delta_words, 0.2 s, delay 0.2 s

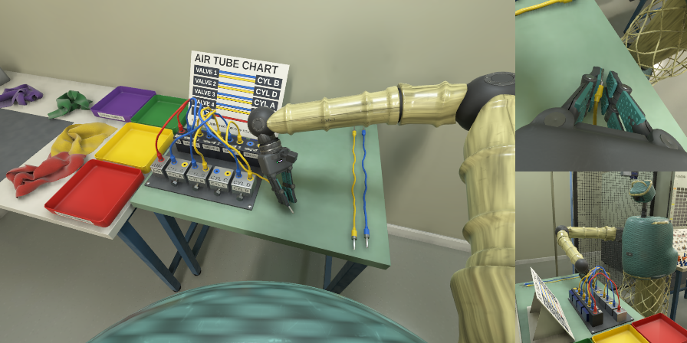R 85 587 405, 31 77 -55, -87 0 -49, 12. Camera 1446, 0 76 65, 100 0 0

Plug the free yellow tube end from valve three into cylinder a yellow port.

R left 8 up 49 away 11 tipnear 2 tipright 1 close 12
